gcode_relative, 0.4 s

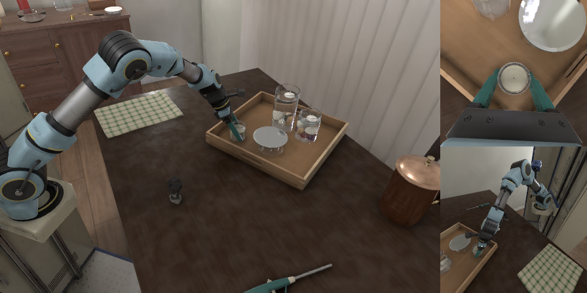R 713 -560 30, 14 -44 -89, -95 -31 0, 59. Camera -185 -787 739, 72 25 -65, 32 -95 0

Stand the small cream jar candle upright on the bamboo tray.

G91 G1 X-0.8 Y0.4 Z0.0 A0.0 B0.0 C0.0 S80.0
